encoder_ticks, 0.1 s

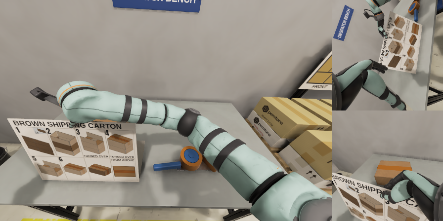R joints 89 13 -50 91 76 -105 156, 500 181 279, 4 71 -71, 91 -32 -27, 0, tips 13 33 104, 18 42 105, 3 43 103. L joints 7 74 53 117 141 -127 16, 352 458 341, 24 24 -94, -71 71 0, 81, tips 13 11 103, 18 -89 104, 4 -89 106. Torso joints 231. Base. Head -18 31. Camera 153 -25 567, 73 -27 -62, -31 -95 5
3056,2194,1476,3084,2913,856,3827,0,13,33,104,18,42,105,3,43,103,2123,2893,2652,3378,3647,609,2234,81,13,11,103,18,-89,104,4,-89,106,231,0,0,2048,1843,2400

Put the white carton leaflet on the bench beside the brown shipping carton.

3045,2201,1480,3065,2898,882,3790,0,21,65,86,15,22,95,4,31,95,2123,2893,2652,3378,3647,609,2234,81,13,11,103,18,-89,104,4,-90,106,231,0,0,2048,1843,2400
